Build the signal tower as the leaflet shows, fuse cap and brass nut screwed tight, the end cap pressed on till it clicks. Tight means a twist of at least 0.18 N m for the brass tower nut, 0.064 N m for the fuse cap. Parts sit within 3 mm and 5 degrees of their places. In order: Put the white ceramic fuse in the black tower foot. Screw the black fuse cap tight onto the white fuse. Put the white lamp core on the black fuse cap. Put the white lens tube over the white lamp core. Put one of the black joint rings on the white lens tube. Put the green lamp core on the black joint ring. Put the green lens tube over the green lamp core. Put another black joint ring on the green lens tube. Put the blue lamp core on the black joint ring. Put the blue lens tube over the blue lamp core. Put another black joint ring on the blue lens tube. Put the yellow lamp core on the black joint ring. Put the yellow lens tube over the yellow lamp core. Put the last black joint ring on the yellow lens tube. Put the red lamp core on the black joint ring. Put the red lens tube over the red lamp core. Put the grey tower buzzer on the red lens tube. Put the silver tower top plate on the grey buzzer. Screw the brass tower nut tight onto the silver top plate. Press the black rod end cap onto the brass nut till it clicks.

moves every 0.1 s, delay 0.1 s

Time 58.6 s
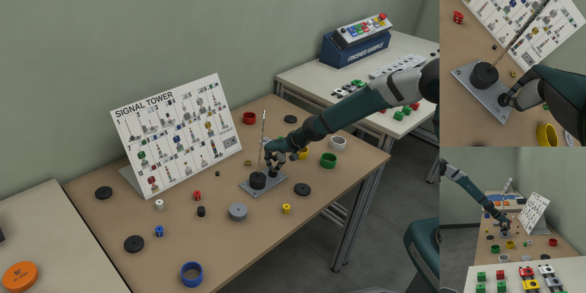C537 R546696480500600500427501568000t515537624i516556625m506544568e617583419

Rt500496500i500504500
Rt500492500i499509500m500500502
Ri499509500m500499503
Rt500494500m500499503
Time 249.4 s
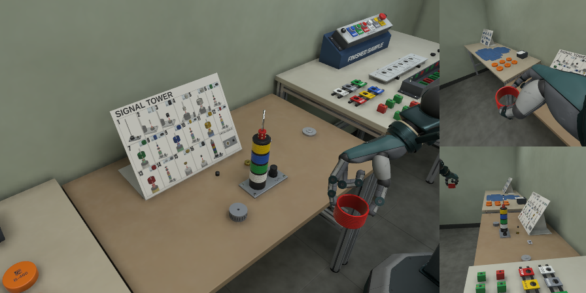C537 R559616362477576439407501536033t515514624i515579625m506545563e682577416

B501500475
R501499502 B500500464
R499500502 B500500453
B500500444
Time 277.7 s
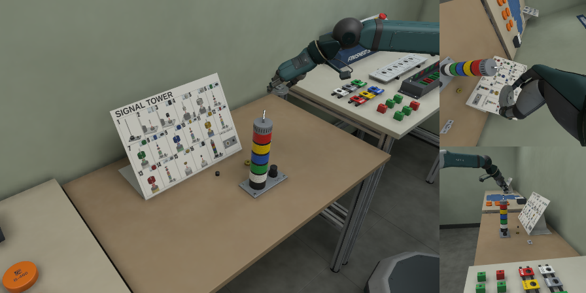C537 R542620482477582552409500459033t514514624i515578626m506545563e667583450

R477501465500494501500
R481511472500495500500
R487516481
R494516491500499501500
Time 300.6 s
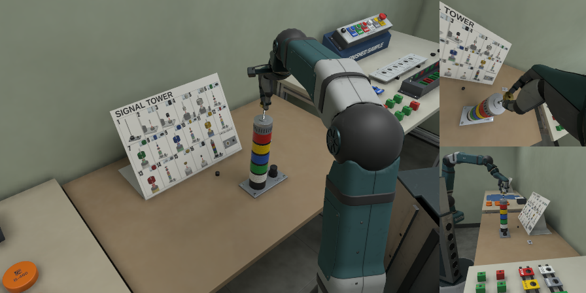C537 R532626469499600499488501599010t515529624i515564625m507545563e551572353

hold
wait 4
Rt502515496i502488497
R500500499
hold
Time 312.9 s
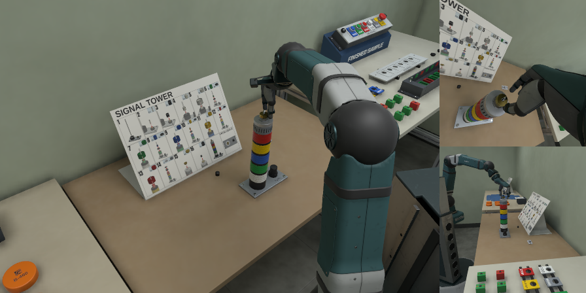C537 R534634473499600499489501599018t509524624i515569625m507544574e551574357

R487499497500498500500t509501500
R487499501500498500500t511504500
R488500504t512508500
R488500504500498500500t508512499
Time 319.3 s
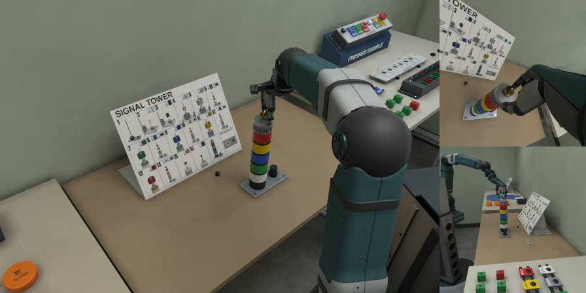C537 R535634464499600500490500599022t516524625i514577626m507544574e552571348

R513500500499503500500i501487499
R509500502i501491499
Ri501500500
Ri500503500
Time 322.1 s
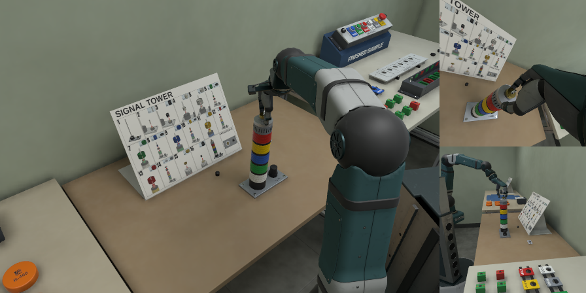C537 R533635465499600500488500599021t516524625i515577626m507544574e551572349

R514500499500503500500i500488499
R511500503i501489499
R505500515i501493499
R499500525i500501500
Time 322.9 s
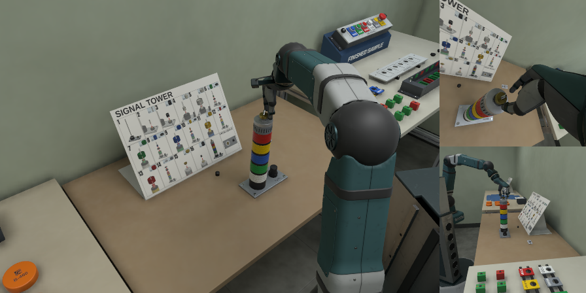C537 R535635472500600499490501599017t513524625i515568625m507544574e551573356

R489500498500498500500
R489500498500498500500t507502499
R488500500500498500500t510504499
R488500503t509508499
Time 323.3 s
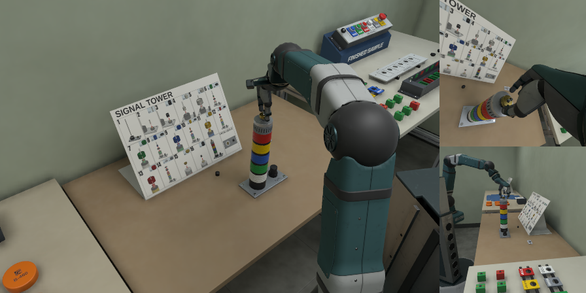C537 R530634471500600499486501599024t513517625i515569625m507544574e550573356

R488500502500498500500t506510499
R490500498501498500500t503510499
R499500491501496498500t500505499
R508501487501494495500t497499500
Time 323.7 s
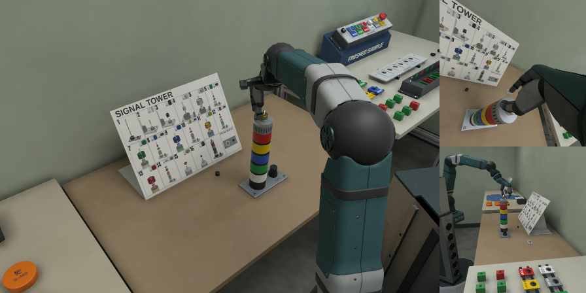C537 R526634471500600500483500599014t519527624i515569625m507544574e549573356

R512501492501494494500t496497501
R512500498501496495500
R508500501501498497500
Rt499499500
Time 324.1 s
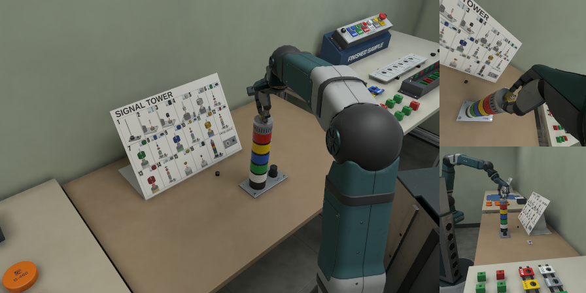C537 R531635468507600501476501597017t516525624i515569625m507544574e551572353

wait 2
Rt500505500i500496500
hold
Rt500505500i500496500
Rt500505500i500501500
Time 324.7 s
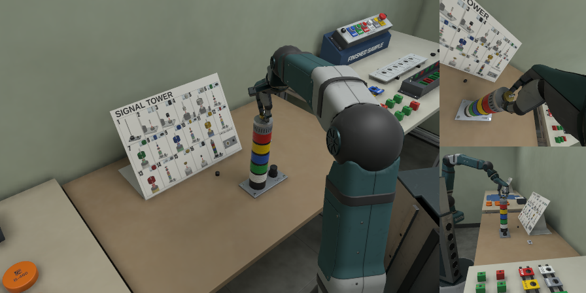C537 R532635468508600502476500597013t515527624i515567625m507544574e551572352

Rt501510497i502490497m500500499
Rt502521493i504479493m500500497
Rt503529488i505470488
Rm500500497
R500499500499503502500t503529488m500500497
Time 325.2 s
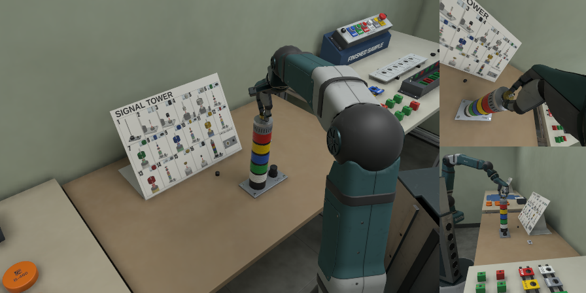C537 R532635468508600502476500597009t515530624i516564625m507544571e551572352

R501499500498508505500m500500497
R501500500499512508500m500500497
R501500500499513509500t505522492i504478492m500500497
R502500500499513509500m500500497
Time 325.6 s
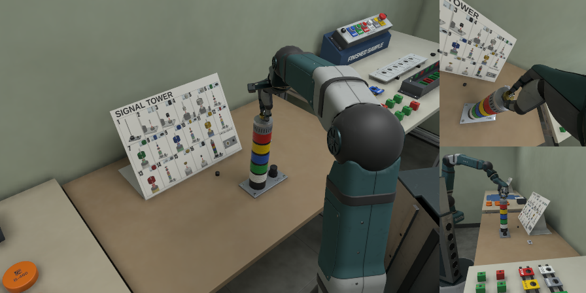C537 R532635468499600500489500599008t512531624i515564625m507544568e551572352

R502500500499513509500t508525490i504475490m500500497
R502500499500513509500t509529488i504472488m500500497
R503500499501513509500m500501498
R503500499501513509500m500501498
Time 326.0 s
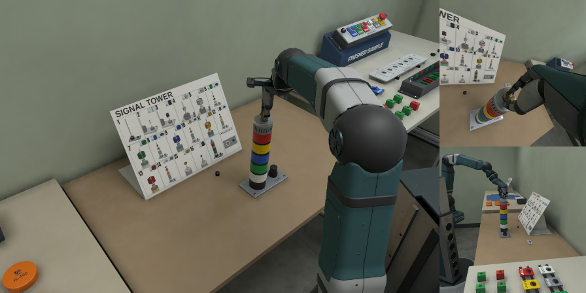C537 R532635468485599501508501600008t512531624i516564625m507544564e551572351

R502500499501513509500
R502500499501509507500
R501500500501504503500t511527489
R501500500500501501500
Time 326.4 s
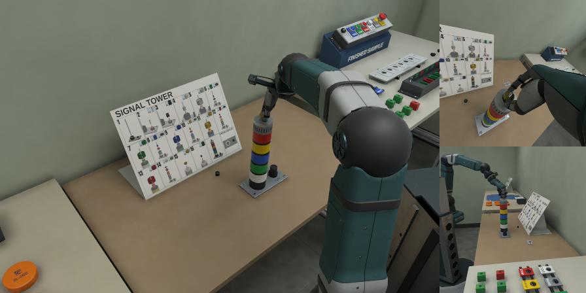C537 R532635468474597505523501597008t511532623i519564625m507545563e552572349

hold
hold
Rt512527488i501471487
Rt513528488
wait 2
Rt507515496i500485495
Rt499500500i501500500
Rt499498500i500502500
R502500500t500496500i501504500
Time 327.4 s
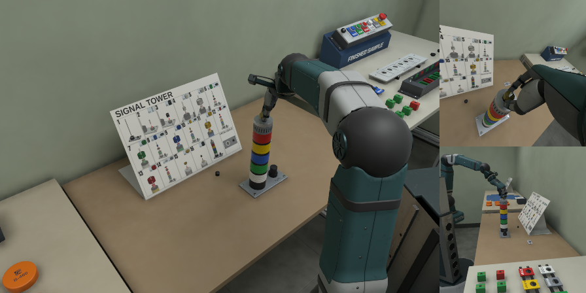C537 R532635468474596505523501597010t512531624i518565625m507545563e552572349

Rt501493500i499505500m500499503
Rt503492500i498506500m500499507
Rt503495501i497502500m499499509
hold
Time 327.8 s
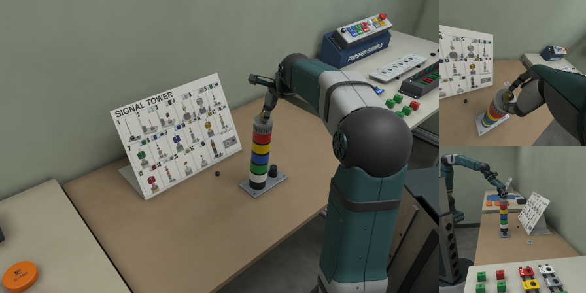C537 R533635468474596505523501597020t513523624i517572625m507544567e552572349

Rm500500505
Rt501501500i499500500m500500503
hold
R500500500500500500500
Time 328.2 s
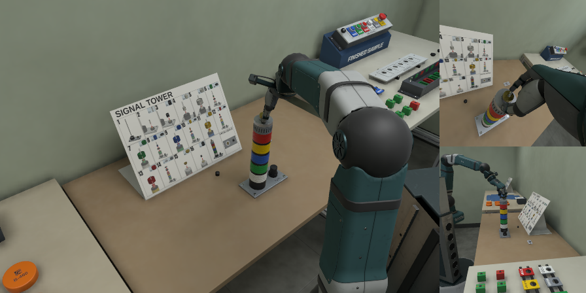C537 R533635468474596505523501597020t514522624i516571625m506543574e552572349

hold
R499500500500497498500
R499500500501493495500
R498500500501489492500
R498500500501487490500
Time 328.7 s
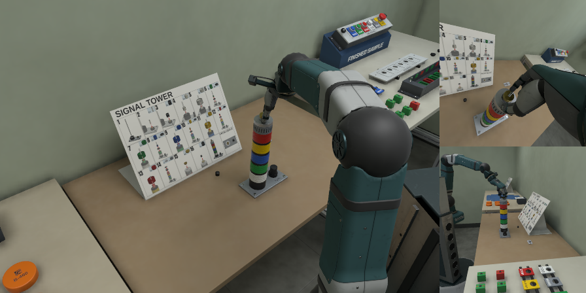C537 R533635468478597505518500598020t515523624i515571625m506543574e552572349

R498500501501486489500
R498500500501486490500
R498499500501486490500
R498499500501486490500
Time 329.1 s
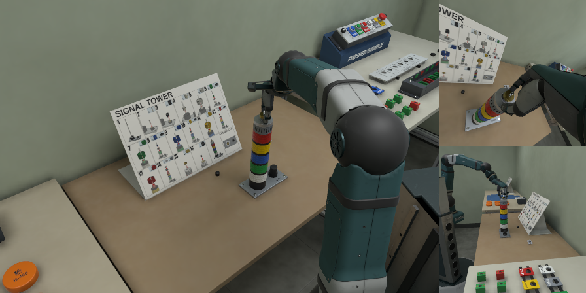C537 R532635468492600503498497600020t515523624i515571625m506543574e551572350

R498500500501486490500
R498500500501486490500
R498500500501486490500
R498500499501486490500
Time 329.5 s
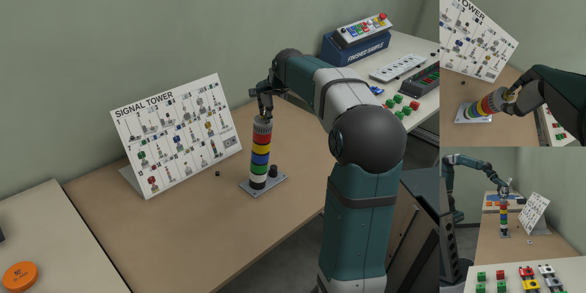C537 R532635468507600504477497597020t515523624i515571625m506543574e551572351

R498500499501488492500
R498500499501491494500
R499500499501495496500
hold
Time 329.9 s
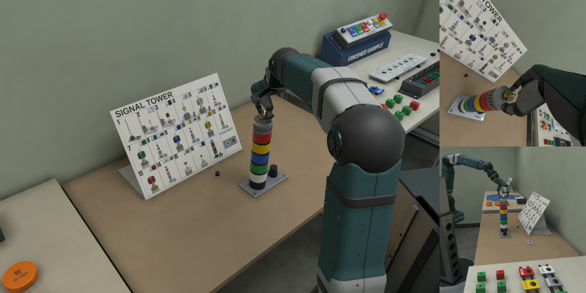C537 R532635468519598508460500591020t515523624i515571625m506543574e551572351

hold
R500500500500500500500
hold
Rt501505500i500495500
hold
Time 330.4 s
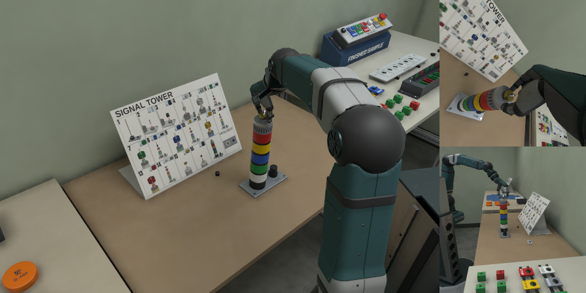C537 R532635467520598509458500591019t515523624i515571625m506543574e551572351

Rt500504500i500495500
Rt500504500i500499500
R500500500t500504500
hold
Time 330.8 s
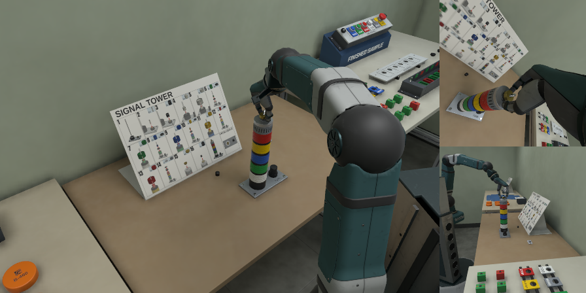C537 R532635468520598509458500591013t515528624i515568626m506543574e551572351

Rt500504500
Rt500505498i500492498
Rt501516495i502481495m500500497
Rt503526489i505471489
R500500500499503502500t503528488i505470488m500500497
R501500501497508505500t503529488m500500497
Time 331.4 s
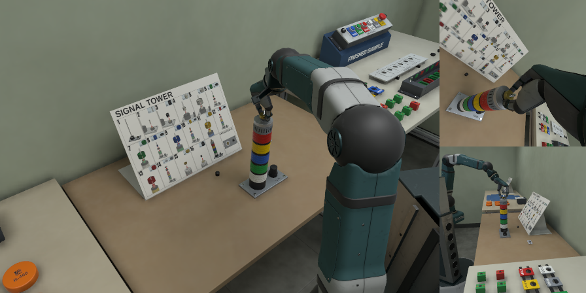C537 R532635468520598509458500591008t515531624i519565626m506543572e551572351

R502501503497511507500t504524490i495479490m500500497
R504501504497513509500m500500497
R506500503497514509500i501478490m500500497
R511499503498514509500m500500497
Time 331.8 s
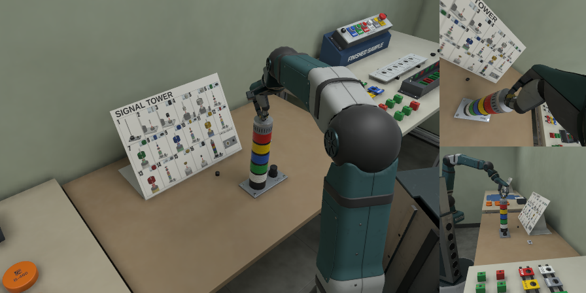C537 R530635467511599503471501596000t518538622i516557623m506543568e550572352

R512498501499514509500t495512494m500500497
R510498500499514509500t494513494i500482491m500500497
R510498501499514509500m500501498
R511498501500514509500t493511495
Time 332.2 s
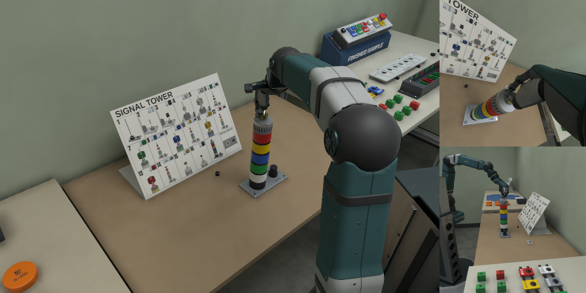C537 R530635468498600499490501600000t526549618i521552622m506543564e551572352

R512498498500511507500i502482491m500501499
R513498496500506504500
hold
Rt495512494i503480490
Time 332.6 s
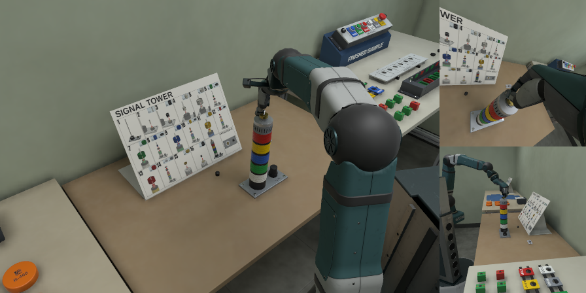C537 R530635469488599500504500600000t525551618i518552622m506545563e551572352

hold
R504499499500500501500
R505499499t494513494i503479489
Rt494513494
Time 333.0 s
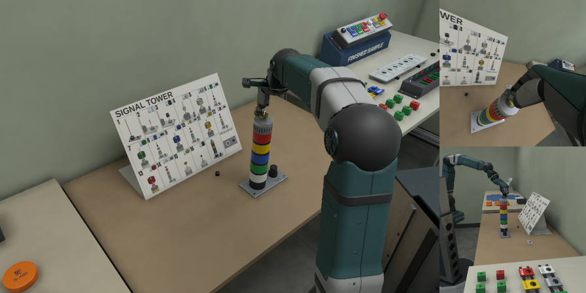C537 R529635469487599500504500600000t525551618i517551622m506545563e551572352

hold
R503499499t493513493
Ri503479489
R504499499500500500500i504479489
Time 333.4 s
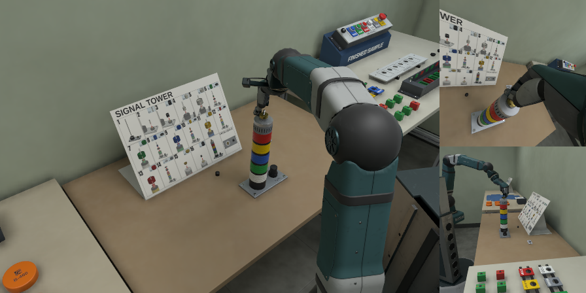C537 R529635469486599500504500600000t526552618i518552623m506545563e551572353

hold
hold
R502499499 B500500500
hold
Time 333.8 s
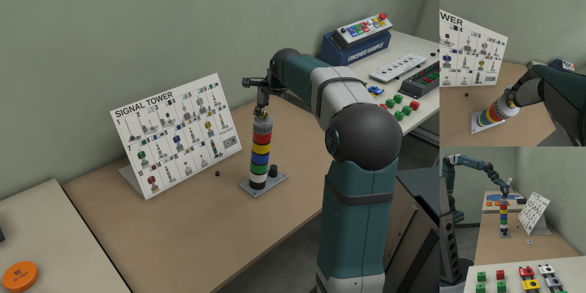C537 R529635469487599500504500600000t526552618i517551623m506545563e551572353

Rt493513493
hold
Rt494511494i504481490
Rt493498501i501494497m500499504
Rt491479505i499511502m500499505
Rt490474506i498520503m500499509
Rt490474505m500500505
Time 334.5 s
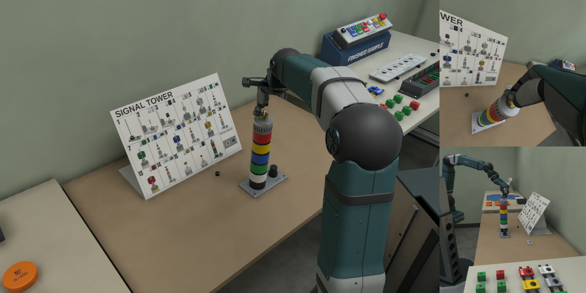C537 R529635469486599500504500600000t525549619i517553623m506544566e551572353

R501500500t492482502i499513501
Rt495489500i500504500m500500502
Rt498497500i500501500
Rm500500502
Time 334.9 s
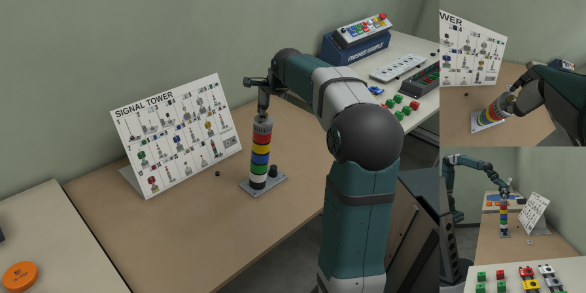C537 R529635469486599500504500600021t515522624i515571625m506543571e551572353

Rt501502500m500500502
hold
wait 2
R506500498500496496500
R510499496500492492500
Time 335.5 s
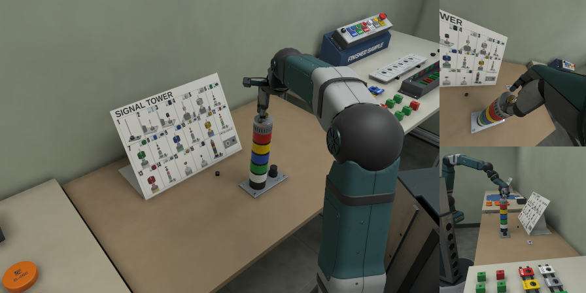C537 R529635469487599500504500600021t515522624i515571625m506543574e551572353

R507499497500489491500
R502499499500488491500
R499500500500490493500
R499500500501493496500
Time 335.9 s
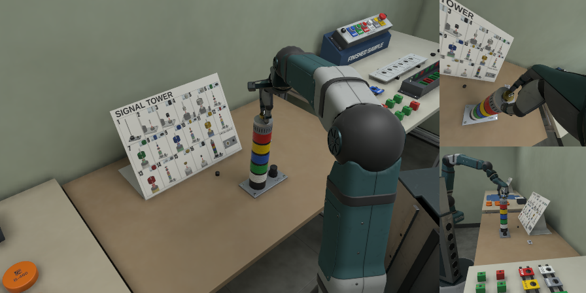C537 R532635468499600499489501599021t515522624i515571625m506543574e551572352

R500500500501497498500
R500500500500499499500
hold
hold
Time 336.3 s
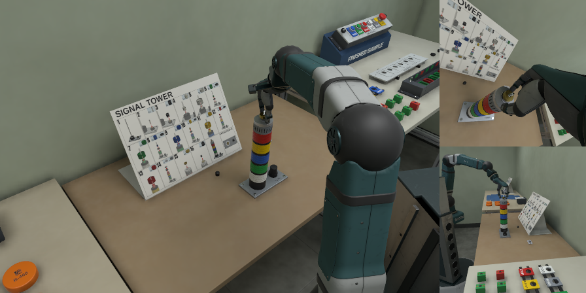C537 R532635468503600500483501598021t515522624i515571625m506543574e551572353

Rt500505500i500495500
hold
Ri500495500
Rt500504500i500495500
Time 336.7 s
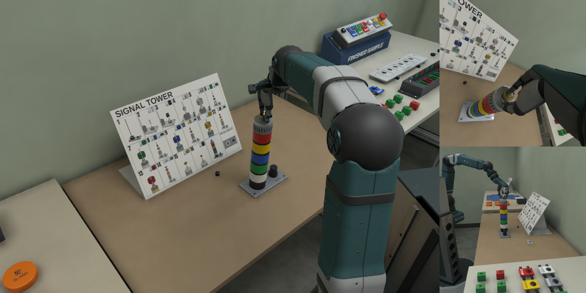C537 R532635468503600500483501598015t515526624i515567626m506543574e551572353

Rt500504500i500495500
Rt500504500i500499500
Rt500504499i500493498
Rt502515495i503482494m500500498
Rt503526490i505472488m500500497
Rt504529488i506469486m500500497
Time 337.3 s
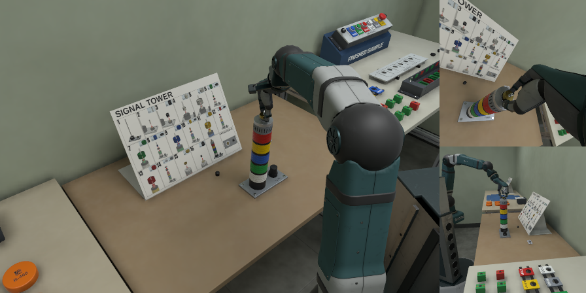C537 R533635468503600500483501598009t515530624i515564625m507543573e551572353

R500499499500503502500i506470487m500500497
R500499499499509506500m500500497
R501499499499512509500m500500497
R501499499499513509500m500500497
